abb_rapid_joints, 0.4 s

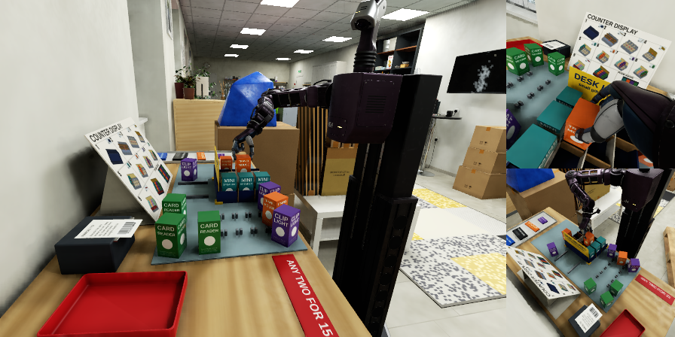R joints 81 61 -99 135 37 -55 99, 431 -97 147, 0 41 -91, 100 -1 0, 31, tips 12 9 104, 13 68 105, 5 38 53, -9 36 47, -18 35 43. Torso joints 753. Base. Camera 583 772 386, -21 -93 -30, -98 21 4
MoveAbsJ [80.8,61.4,-98.9,134.8,37.3,-54.9,98.8], vmax, fine, tool0;
g_MoveTo 31.1;
Set_thumb [11.8,9.3,104.5];
Set_index [12.6,68.1,105.5];
Set_middle [5.2,37.9,52.8];
Set_ring [-8.8,35.5,46.8];
Set_little [-18.4,34.8,42.7];
Set_torso [753.0];
Set_base [0.0,0.0,0.0];

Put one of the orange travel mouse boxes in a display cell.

MoveAbsJ [78.7,61.2,-99.1,134.0,34.7,-54.0,99.5], vmax, fine, tool0;
g_MoveTo 15.8;
Set_thumb [12.8,25.2,102.5];
Set_index [14.0,52.2,103.5];
Set_middle [5.2,37.9,52.7];
Set_ring [-9.0,35.7,46.7];
Set_little [-18.0,34.8,42.6];
Set_base [-0.1,0.2,0.0];
